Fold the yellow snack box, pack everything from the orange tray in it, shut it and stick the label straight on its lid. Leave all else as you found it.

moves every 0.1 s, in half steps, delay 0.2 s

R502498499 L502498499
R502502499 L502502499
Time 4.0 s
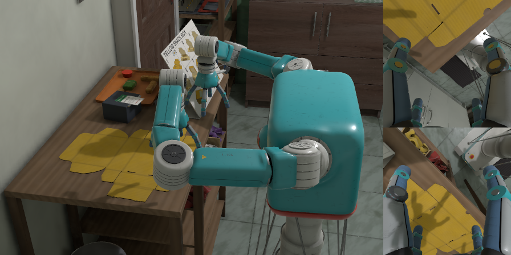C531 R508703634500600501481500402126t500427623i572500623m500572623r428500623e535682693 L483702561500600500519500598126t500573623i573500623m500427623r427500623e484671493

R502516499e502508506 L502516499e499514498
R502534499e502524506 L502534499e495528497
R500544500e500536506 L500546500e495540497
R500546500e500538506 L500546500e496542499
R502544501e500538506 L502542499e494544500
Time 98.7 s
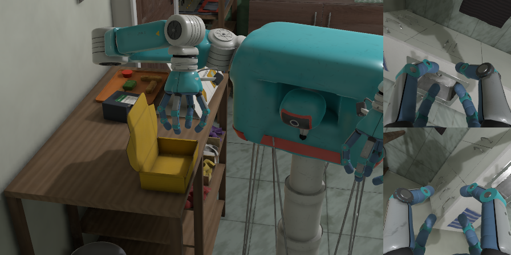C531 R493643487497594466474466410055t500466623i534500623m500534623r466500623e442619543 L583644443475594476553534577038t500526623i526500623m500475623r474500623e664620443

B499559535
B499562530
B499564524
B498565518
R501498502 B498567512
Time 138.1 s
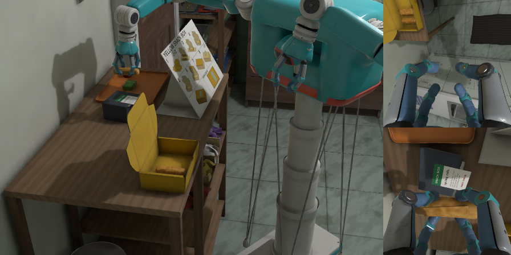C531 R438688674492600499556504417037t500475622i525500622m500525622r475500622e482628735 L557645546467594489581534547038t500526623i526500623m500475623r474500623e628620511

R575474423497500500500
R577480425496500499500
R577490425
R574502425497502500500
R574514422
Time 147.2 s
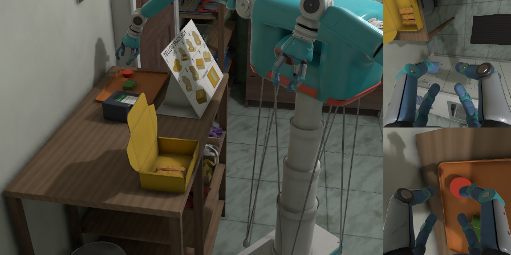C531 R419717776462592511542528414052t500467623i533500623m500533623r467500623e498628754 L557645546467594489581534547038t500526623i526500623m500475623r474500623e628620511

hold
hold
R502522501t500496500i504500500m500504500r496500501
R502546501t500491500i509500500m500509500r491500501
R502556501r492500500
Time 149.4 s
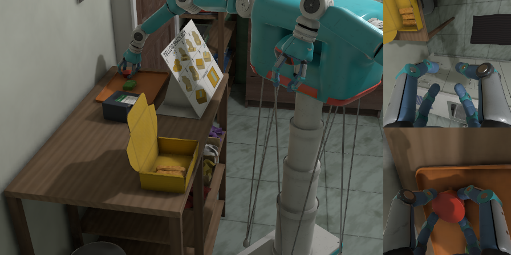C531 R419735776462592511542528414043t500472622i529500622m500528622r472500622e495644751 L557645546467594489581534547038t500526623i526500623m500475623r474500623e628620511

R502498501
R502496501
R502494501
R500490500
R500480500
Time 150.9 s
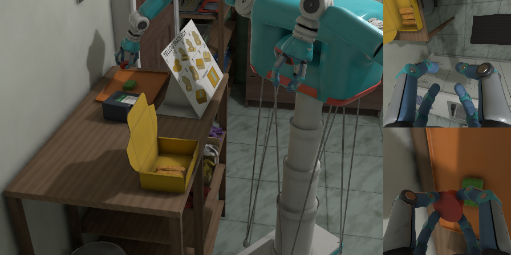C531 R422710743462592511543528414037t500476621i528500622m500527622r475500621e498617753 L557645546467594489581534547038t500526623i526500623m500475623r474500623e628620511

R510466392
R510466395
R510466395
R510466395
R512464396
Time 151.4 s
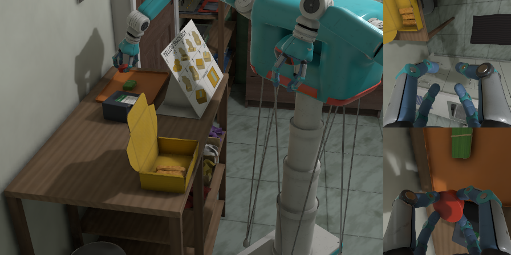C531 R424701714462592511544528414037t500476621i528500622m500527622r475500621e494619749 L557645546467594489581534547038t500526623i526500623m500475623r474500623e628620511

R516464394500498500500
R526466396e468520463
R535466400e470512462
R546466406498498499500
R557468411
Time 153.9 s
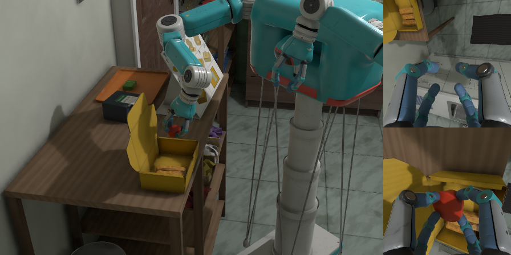C531 R476715602462592508549528417037t500476621i528500622m500527622r474500622e480651665 L557645546467594489581534547038t500526623i526500623m500475623r474500623e628620511

R499496502m499481493
Rm499481492
R502502501m499481492
R503526502m499481492
R505552503m499481492
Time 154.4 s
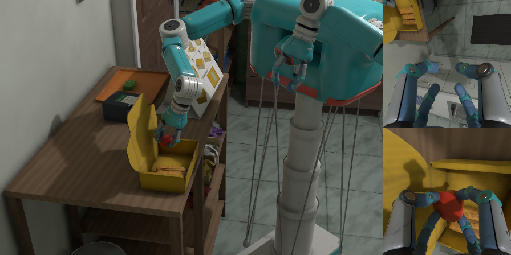C531 R472717599462592508549527417037t500476621i528500622m500527622r474500622e481652664 L557645546467594489581534547038t500526623i526500623m500475623r474500623e628620511

R504556505m498481492
R503546502m498481492
R502534501m498481492
R502522501m498481492
R502508501m498481492
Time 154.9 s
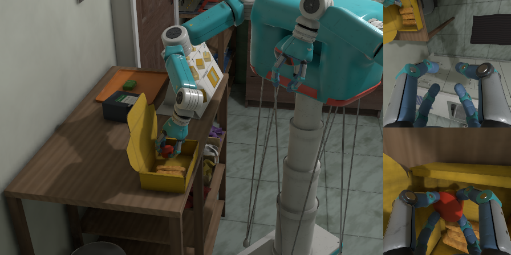C531 R473730600462592508549527417037t500476621i528500622m500527622r474500622e484659663 L557645546467594489581534547038t500526623i526500623m500475623r474500623e628620511

Rm498481492
Ri482500493m498481492
R502496501m498481492
Rt500507497i486500495m498485495r514500494
R502494501t500502499i495500499m499495499r505500498
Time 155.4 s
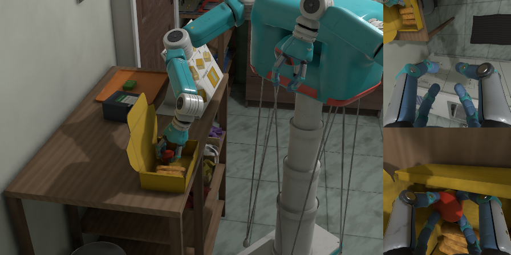C531 R473733600462592508549527417037t500476621i528500622m500527622r474500622e484660663 L557645546467594489581534547038t500526623i526500623m500475623r474500623e628620511

R500492500t500499500i501500500m500501500r499500500
R500488500t500498500i502500500m500502500r498500500
R502478501t500496500i503500500m500503500r496500500
R503444502t500495500i504500500m500504500r495500500
R507410507t500488501i509500500m500509500r489500501e478450511
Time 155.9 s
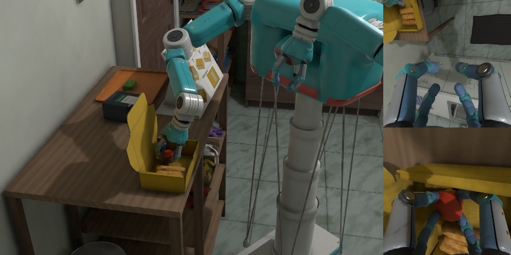C531 R473731600462592508549527417041t500475621i529500622m500529622r473500622e484659664 L557645546467594489581534547038t500526623i526500623m500475623r474500623e628620511

R528406527501502498500t500489502i508500501m500509501r490500502e474448523
R549420549t500492502i506500501r492500501
R557432564500502497500t500496501
R553434571499502494500i502500500m500502500
R528434578500502493500r499500500
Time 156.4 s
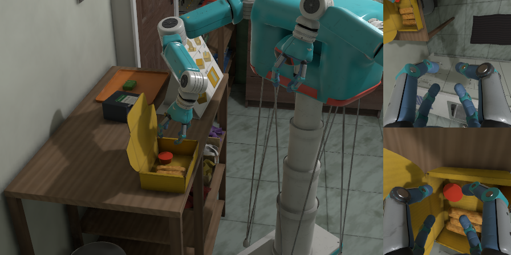C531 R480711607463592508549527417064t500462623i539500623m500539623r461500623e477648671 L557645546467594489581534547038t500526623i526500623m500475623r474500623e628620511

R499434582500502493500t500499500
R469440583500502493500
R448446578500502493500
R438450574499500492500
R436452575497500493500
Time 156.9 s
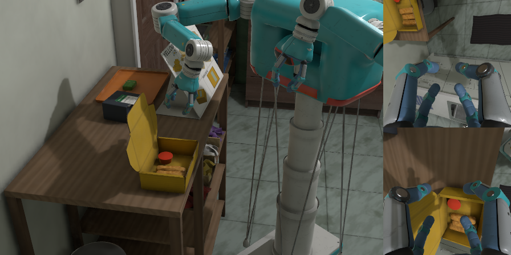C531 R481695628468594507549523416067t500460623i540500623m500540623r460500623e472638694 L557645546467594489581534547038t500526623i526500623m500475623r474500623e628620511

R433456575499502494500
R432464577500502493500
R429474577499502492500
R425486579497502493500
R425500579497502493500e525476562
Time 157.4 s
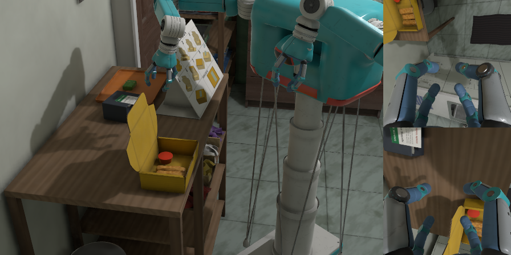C531 R461684650475597506550518415067t500460623i540500623m500540623r460500623e475628719 L557645546467594489581534547038t500526623i526500623m500475623r474500623e628620511

R426510578499502494500
R425516577499500494500
R426522578497500493500
R431524581497502493500
R438526586499502494500
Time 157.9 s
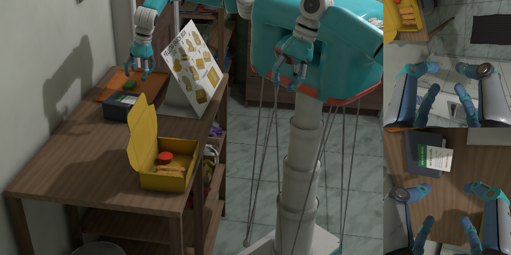C531 R442687669481598504550513414067t500460623i540500623m500540623r460500623e481624733 L557645546467594489581534547038t500526623i526500623m500475623r474500623e628620511

R449528591499502494500
R458530595499502494500
R471534597499502494500
R482538599497500493500
R489538602497500493500
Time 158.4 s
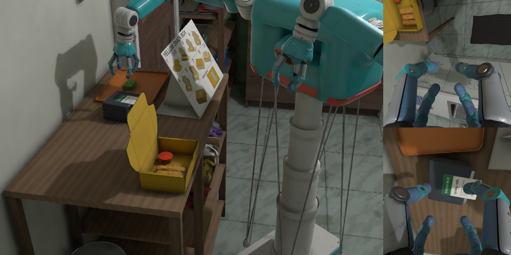C531 R428695693488599503549509413067t500460623i540500623m500540623r460500623e486625740 L557645546467594489581534547038t500526623i526500623m500475623r474500623e628620511

R493538600499502494500
R496540600499502494500
R498540601499500494500
R497540603499500494500
R497540603499502494500
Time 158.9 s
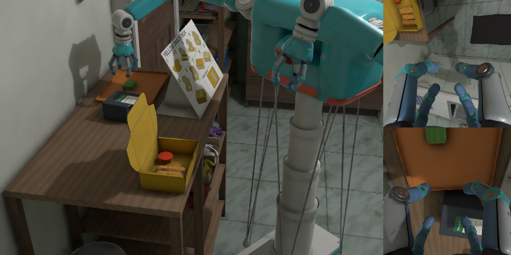C531 R425707719494600501549504413067t500460623i540500623m500540623r460500623e490626746 L557645546467594489581534547038t500526623i526500623m500475623r474500623e628620511

R498540601499502494500e497524498
R498536594501500496500e493530495
R497518557500500497500
R501506520
hold
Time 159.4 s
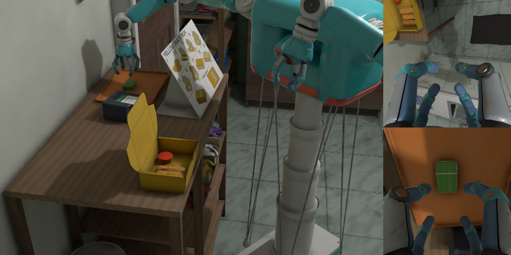C531 R424718745500600500548500412067t500460623i540500623m500540623r460500623e489633746 L557645546467594489581534547038t500526623i526500623m500475623r474500623e628620511

hold
R503520500502498501500t500496500i504500500m500504500r495500500
R504544501502496501500t500488500i512500500m500512500r488500500
R507554500501496498500i511500500m500511500
R504552501500496500500
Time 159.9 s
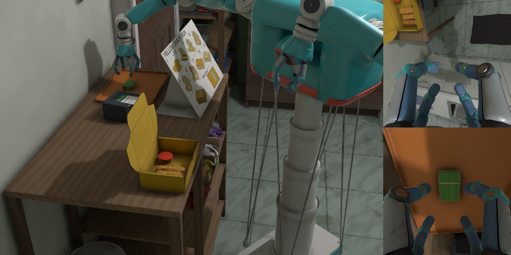C531 R425724746500600500550500413076t500455623i544500623m500544623r456500623e489636745 L557645546467594489581534547038t500526623i526500623m500475623r474500623e628620511

R503550500
R502544501
R502524501
hold
R500496500
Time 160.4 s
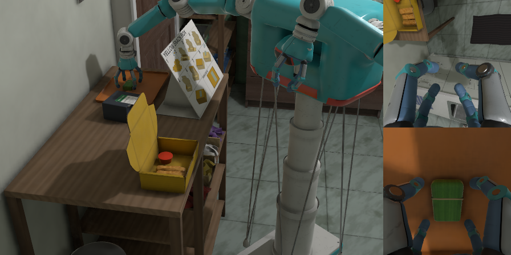C531 R425736746500600500551500414090t500448623i551500623m500551623r449500623e488646742 L557645546467594489581534547038t500526623i526500623m500475623r474500623e628620511

hold
Rt500505500i496500500m500496500r504500500
R502498501t500513500i488500500m500488500r512500500
R502498501i488500500m500488500r512500500
Rt500509500i488500500m500488500r511500500
Rt500502500i496500500m500496500r504500500
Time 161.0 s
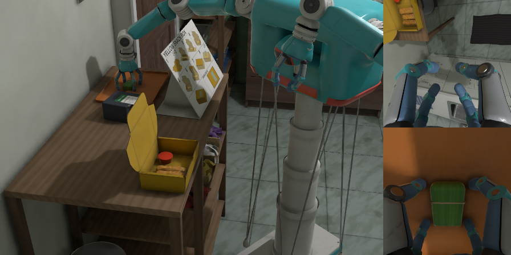C531 R425736746500600500551500414075t500457623i545500623m500545623r455500623e488646742 L557645546467594489581534547038t500526623i526500623m500475623r474500623e628620511

Rt500507499i489500498m500489498r511500498
Rt500514497i480500495m500480495r520500495
Rt500517495i476500493m500477493r524500493
hold
Rt500515496r522500494
R500494500t500514496i479500494m500479494r521500494
hold
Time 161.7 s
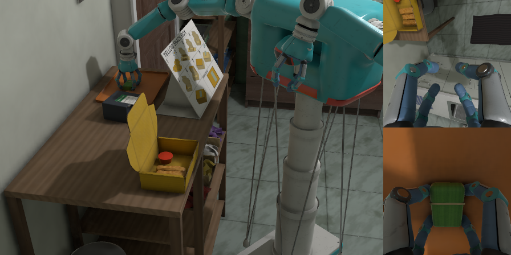C531 R425736746500600500551500414061t500463623i538500623m500537623r463500623e488646742 L557645546467594489581534547038t500526623i526500623m500475623r474500623e628620511

R500492500
R502490501
R502480501
R501444498
R500408490
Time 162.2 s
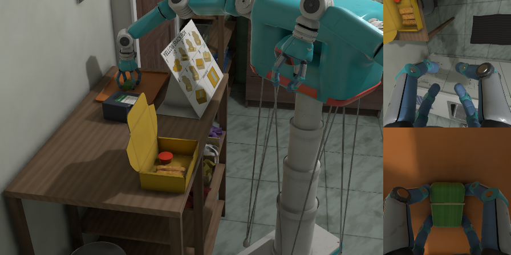C531 R425735746500600500551500414061t500463623i538500623m500537623r463500623e488645743 L557645546467594489581534547038t500526623i526500623m500475623r474500623e628620511

R502404462
R504422432
R503438412
R502446403t500513496i480500494m500480494r520500494
R504450400498498499500e487482484
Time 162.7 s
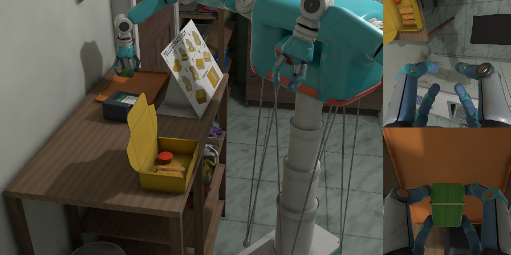C531 R425714733499600500551501414061t500463623i538500623m500537623r463500623e490629746 L557645546467594489581534547038t500526623i526500623m500475623r474500623e628620511

R504452400e484482477
R504452400t500514496i479499494m500479494r521499494e483490476
R504452400
R505452401
R513454402
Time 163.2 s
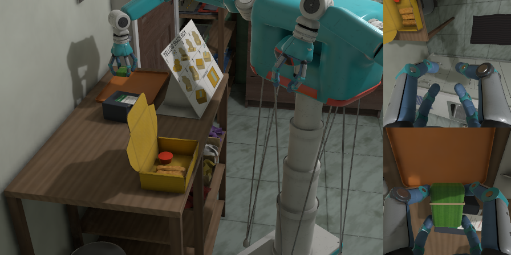C531 R426701706500600500552500414061t500463623i537500623m500537623r463500623e486626741 L557644546467594489581534547038t500526623i526500623m500475623r474500623e628620511

R524454402
R535458405
R547460408498498499500
R559464412
R566468419
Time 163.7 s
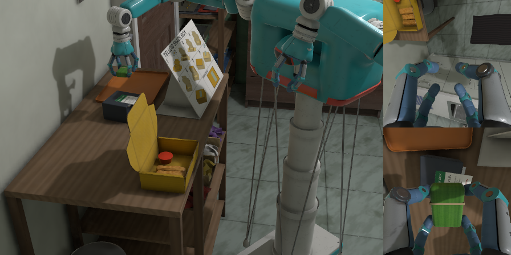C531 R433690680500600500552500415061t500463623i537500623m500537623r463500623e481626733 L557645546467594489581534547038t500526623i526500623m500475623r474500623e628620511

R572470421e488492475
R577474425e488490472
R577476425
R578486423
R575498423i478499494r522499494
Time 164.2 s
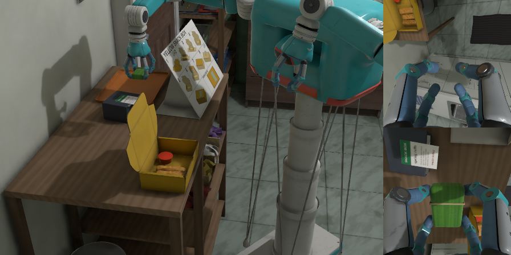C531 R453684658500600500552500415061t500463622i537500623m500537623r463500623e478624726 L557645546467594489581534547038t500526623i526500623m500475623r474500623e628620511

R574512422498498499500
R573524424
R570534424
R569540426
R566542427
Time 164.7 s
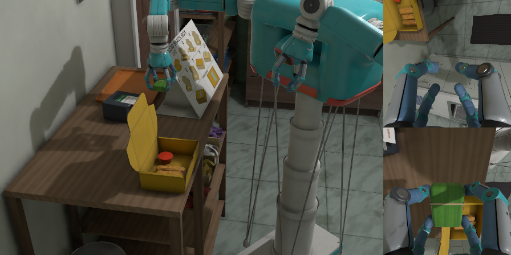C531 R472689637500600500553500415061t500463622i537500623m500537623r463500623e473631709 L557645546467594489581534547038t500526623i526500623m500475623r474500623e628620511

R564544425500498500500e497534413
R555548421i478499494r522499494e504536407
R540550418i478499494r522499494e510536409
R520554416i478499494r522499494
R502556413i478499494r522499494
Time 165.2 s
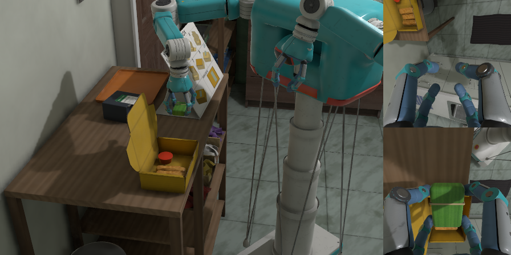C531 R487704613500600500554500416061t500463622i537500623m500537623r463500623e473641686 L557645546467594489581534547038t500526623i526500623m500475623r474500623e628620511

R490558413i478499494r522499494
R485552421i478499494r522499494
R489530453i478499494r522499494
R496508485i478499494r522499494
Ri478499494r522499494
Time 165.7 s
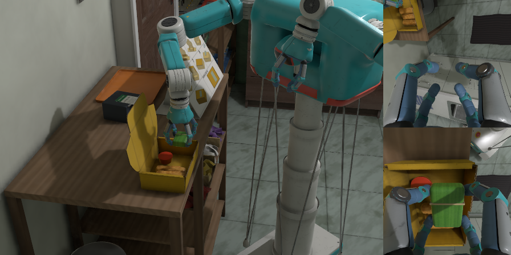C531 R485717595501600500554500416061t500463622i537500623m500537623r463500623e480650666 L557645546467594489581534547038t500526623i526500623m500475623r474500623e628620511

Ri478499494r522499494
Ri478499494r522499494
Ri478498494r522498494
R500514503i478498494r522498494
R502548501i478498494r522498494
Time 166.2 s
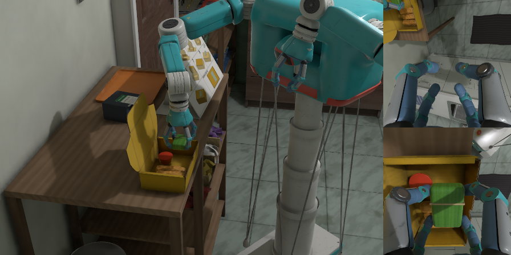C531 R485717595500600500554499416061t500463622i537500623m500537623r463500623e480651666 L557645546467594489581534547038t500526623i526500623m500475623r474500623e628620511

R503570500i478498494r522498494
R502568501i478498494r522498494
R502552501i478498494r522498494
R502534501i478498494r522498494
R502518501i478498494r522498494
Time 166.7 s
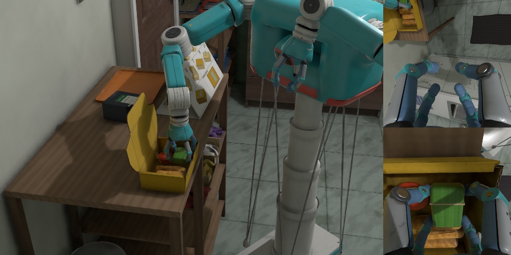C531 R485733595501600500554499416061t500463622i537500623m500537623r463500623e483659664 L557645546467594489581534547038t500526623i526500623m500475623r474500623e628620511

Ri478498494r522498494
R502498501i478498494r522498494
R502496501500500503500i478498494r522498494
Ri478498494r522498494
R502494501500500500500i478498494r522498494
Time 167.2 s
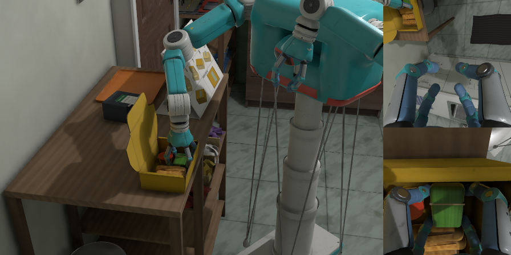C531 R485736595500600500554500416061t500463622i537500623m500537623r463500623e484661664 L557645546467594489581534547038t500526623i526500623m500475623r474500623e628620511

Ri478498494r522498494
Rt500507499i489499498m500489498r511499498
Rt500499500i499500500m500499500r501500500
R502494501t500499500i501500500m500501500r499500500
Rt500498500i502500500m500502500r498500500
